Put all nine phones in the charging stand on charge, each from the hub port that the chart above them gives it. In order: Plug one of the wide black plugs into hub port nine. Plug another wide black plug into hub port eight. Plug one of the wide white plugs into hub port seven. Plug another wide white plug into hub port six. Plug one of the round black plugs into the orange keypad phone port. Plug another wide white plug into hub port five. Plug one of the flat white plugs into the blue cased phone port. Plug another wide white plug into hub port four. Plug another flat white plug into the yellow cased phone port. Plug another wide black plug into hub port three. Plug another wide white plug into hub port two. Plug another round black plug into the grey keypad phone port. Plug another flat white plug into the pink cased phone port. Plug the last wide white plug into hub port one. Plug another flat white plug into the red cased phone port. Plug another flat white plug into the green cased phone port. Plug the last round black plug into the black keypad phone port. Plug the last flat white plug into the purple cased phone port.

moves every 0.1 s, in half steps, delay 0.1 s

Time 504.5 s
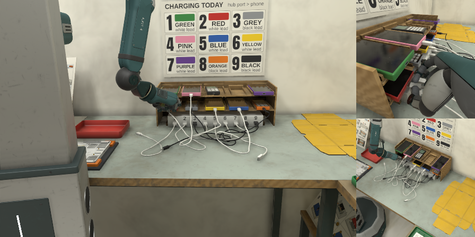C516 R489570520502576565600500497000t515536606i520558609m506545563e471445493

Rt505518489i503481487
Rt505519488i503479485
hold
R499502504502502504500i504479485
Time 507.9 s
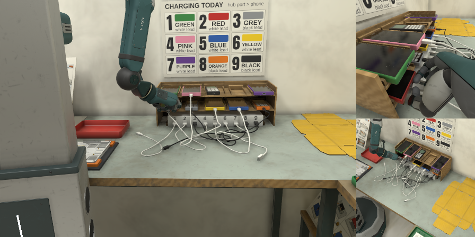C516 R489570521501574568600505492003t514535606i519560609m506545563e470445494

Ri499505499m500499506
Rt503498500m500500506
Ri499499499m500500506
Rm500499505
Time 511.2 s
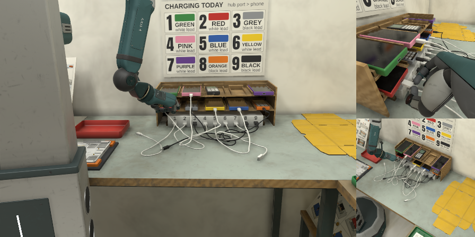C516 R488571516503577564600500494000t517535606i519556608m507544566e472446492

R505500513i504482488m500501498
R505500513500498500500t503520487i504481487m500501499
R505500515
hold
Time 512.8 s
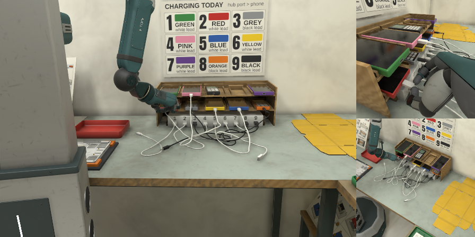C516 R489571517503577564600500495002t515534607i518556608m507545563e472446493

Rt501492500i499510500m500499505
Rt501496500i499507500m500500506
Rm500500506
Rt502501500m500500506
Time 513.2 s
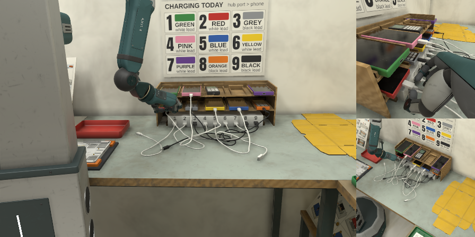C516 R489571517503577564600500495012t516528607i518565608m507544568e472446492

R500490497t501501500m500499505
R500480494500502500500m500499504
R500472492
R497472489
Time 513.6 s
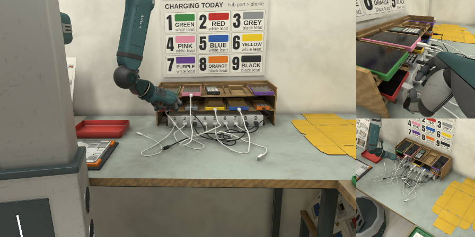C516 R489569517504577564600500495011t517529607i517566608m507543573e472444492

R487486485494498500500
R474504481489492500500
R460514476483486501500
R451518470479482499500
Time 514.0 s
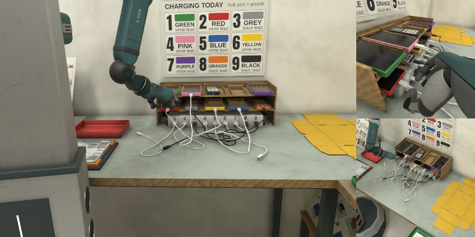C516 R485566512502580559600500498011t517529607i517566608m507543574e471440491

R445522468476480499500
R444522466474476498500
R445522468476474496500
R447522469476474496500
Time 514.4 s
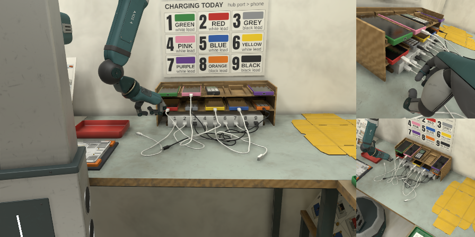C516 R474570506495589546599499512011t517529607i517566608m507543574e471442492

R454522473479476496500
R460520479481478496500
R468516484487480496500
R476512488490486496500
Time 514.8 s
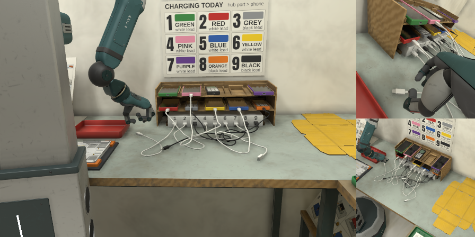C516 R463576499491596528595500531011t517529607i517566608m507543574e470446494

R487508493493492499500
hold
R500500500500500500500
hold
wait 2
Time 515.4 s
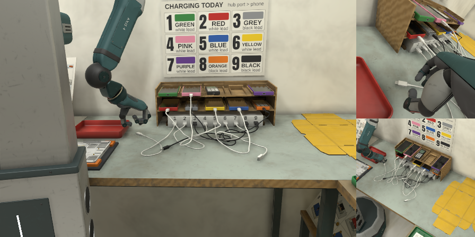C516 R461577497491597524593500536011t517529607i517566608m507543574e470448495

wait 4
R506512511500498500500
R512526525500496500500
R512536531500496500500
R511538527500496500500
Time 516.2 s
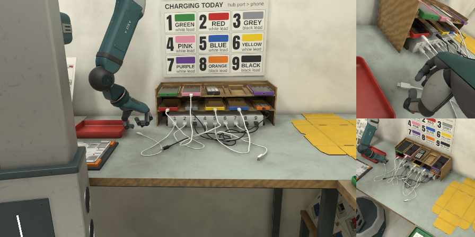C516 R463581501491597524593500538011t517529607i517566608m507543574e469449496

R505536515
R500528506500498500500
R499516501
hold
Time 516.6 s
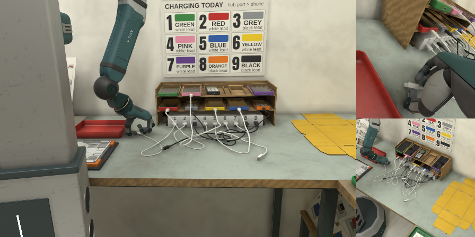C516 R463588503490597524592500540011t517529607i517566608m507543574e468456498

hold
R500500500
Rt500505500i500494500
R499500501
R499500501
Ri500498499
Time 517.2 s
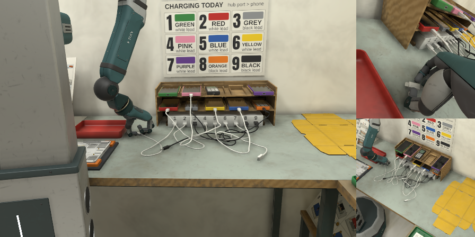C516 R463588504490597524592500540006t517532607i518562609m507543574e468456498

R501500501501502501500
R506500503510512504500t501498499i501497498
R513500504519524507500t501503497i501493497m500500498
R516500504521528506500t501507495i502490495m500500497
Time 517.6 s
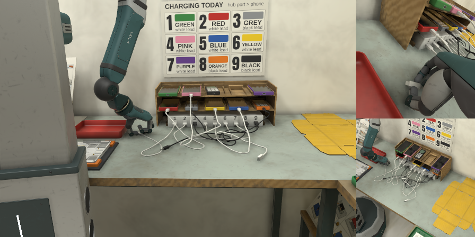C516 R464588504490596527593500536003t517533607i518560608m507543574e468457498

R517502502521526506500m500500497
R516502504523524505500t500506497i501493497m500500497
R516502504524524504500t500504498i501494498m500500497
R514502502524522504500t500503499i501496499m500500497
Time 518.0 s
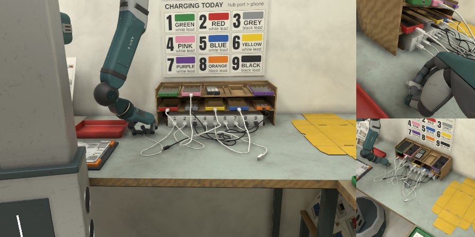C516 R467588506492589544598500517002t518534605i519557607m507543570e469461497

R517502502523520502500t499501499m500500497
R517502502523518502500t499500500i500498499m500500497
R516502504521516501500m500501498
R509502503514510500500t500499500m500501500
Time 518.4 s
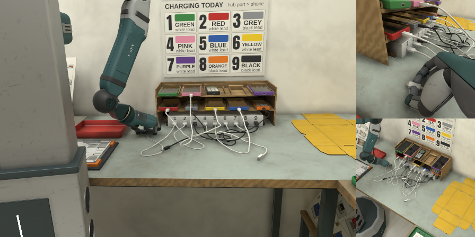C516 R471588507499580560600500502002t518534606i519557608m507543567e470467495

R503500500i500499500m500500502
Rt500499500m500500504
hold
Rt499502499i500498499m500500503
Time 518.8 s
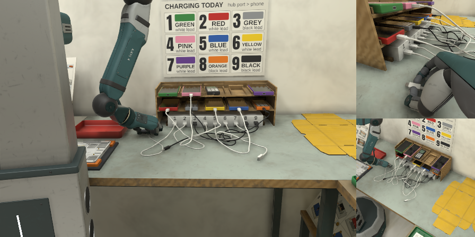C516 R472588507502576565600500497003t518532606i518557608m507544568e470469494

Rt500507497i501494497m500500501
Rt501509496i502492496m500500498
Ri502492495m500500497
Rt501510496i502490495m500500497
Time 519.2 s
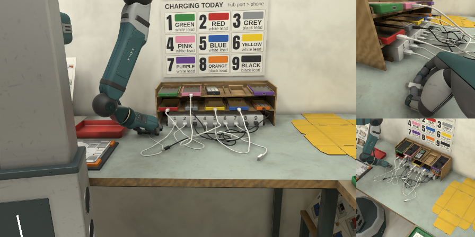C516 R472588507502576565600500497002t518534606i519557608m507544570e470469494

Rm500500497
Rt500511495i501489494m500500497
Rm500500497
R500502500t501512494i502488493m500501498
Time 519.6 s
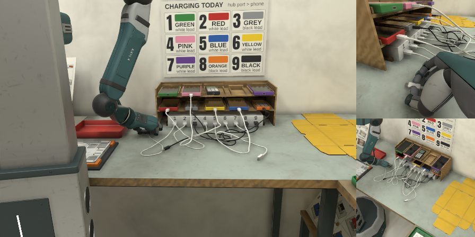C516 R472588507502576565600500497001t518534606i519556608m507544566e470469494

R500502500m500501498
Rt502513493i503487492
R500498500t502516491i504484490
R496478496t502518489i504483488
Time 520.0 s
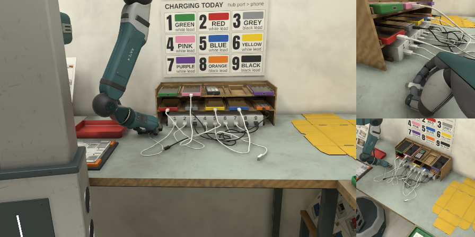C516 R472588507502576565600500497002t518534607i518556608m507545563e470469494

R493454493t502519488i504482487
R494436495t502520488
R497430494i504481486
R501424496500502500500i504481486
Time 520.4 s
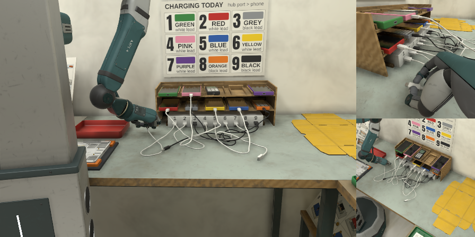C516 R471579506502576564600500497002t518534607i519556608m507545563e471461495

R510422498t502520487
R521420504500504500500
R537426510500504500500
R559450519500506500500
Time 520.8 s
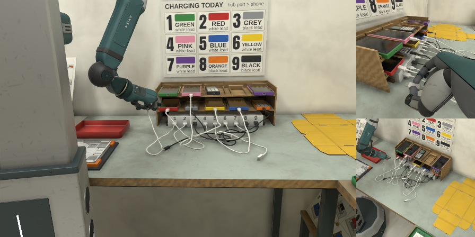C516 R473562506503577564600500495002t518534607i519556608m507545563e471443492

R572478529500506500500
R561496538500502500500
R539504537500498500500
R518504522
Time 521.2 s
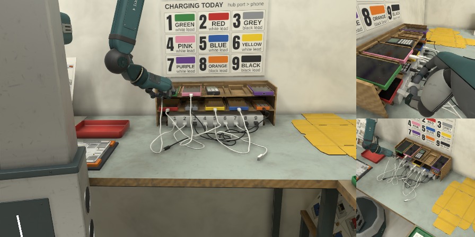C516 R486556512505577564600500492002t518534607i519556608m507545563e470432489

hold
hold
hold
R502502504
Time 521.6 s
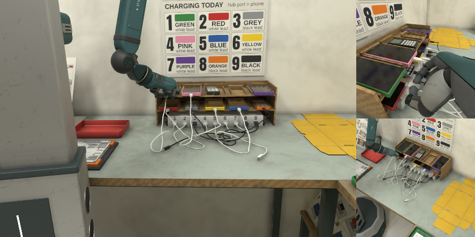C516 R489556514504577564600500493002t518534607i519556608m507545563e470431489

R503502511500500503500
R503502514
R502502513
R502500507500498500500
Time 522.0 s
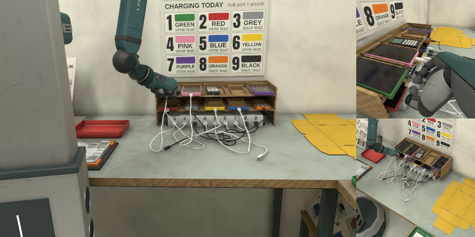C516 R489557516503577564600502493002t518534607i519556608m507545563e469431490

hold
R500500500500500500500
R500500500
hold
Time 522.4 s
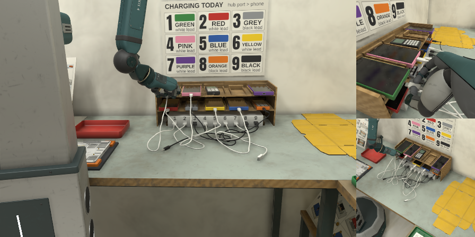C516 R489557517503577564600502494002t518534607i519556608m507545563e469431490

R501498501
R500498503
R502500504499498499500
R502500504
R500500506
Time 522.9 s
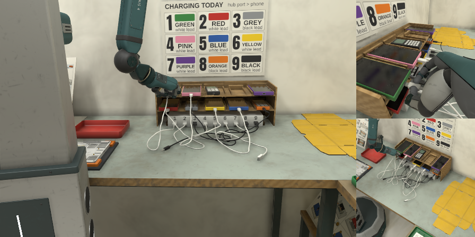C516 R490557518503577564600501495002t518534607i519556608m507545563e469431490

R500500508
R500500508500498500500
R500498508
hold
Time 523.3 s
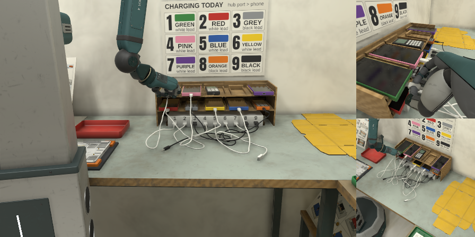C516 R490557519502577564600501496002t518534607i519556608m507545563e468431491

hold
hold
R502500507
R502502510
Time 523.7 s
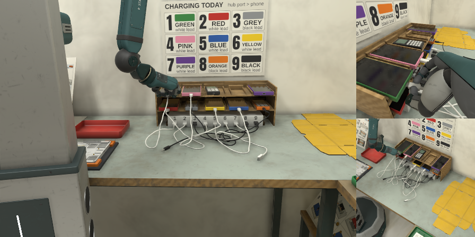C516 R490557519502577564600501496002t518534607i519557608m507545563e468431491

R503502511501500499500
hold
R502500510500500500500t504519489i504480485
R505500510
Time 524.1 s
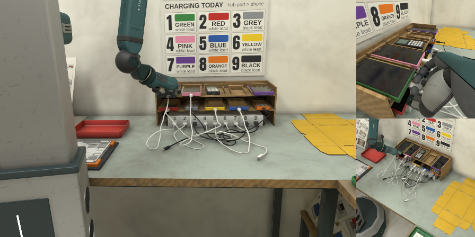C516 R490557520502576565600501496001t516535606i519557609m507545563e468431491

hold
hold
R503500506
R500500500
